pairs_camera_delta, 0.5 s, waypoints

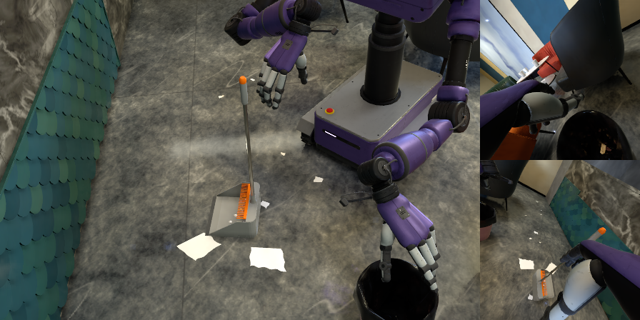R 203 -283 2177, 8 72 69, -68 55 -49, 168, tips 26 -18 216, 37 182 218, 7 183 219, -22 184 213, -49 181 180. L 550 353 1771, 19 82 54, -50 -40 77, 60, tips 122 -104 186, 36 -220 197, 7 -159 221, -23 -111 199, -39 -79 153. Camera 1975, -8 -72 -69

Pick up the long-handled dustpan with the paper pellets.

R: position x=+0 y=+0 z=+0 | L: position x=+1 y=-1 z=-1 rotation rx=+0.3 ry=+0.0 rz=+0.0 grip=-34 thumb thumb_x=-17 thumb_y=-72 thumb_z=-52 index index_x=+7 index_y=+21 index_z=+1 middle middle_x=+1 middle_y=-69 middle_z=-16 ring ring_x=-6 ring_y=-123 ring_z=-11 little little_x=-29 little_y=-124 little_z=+7
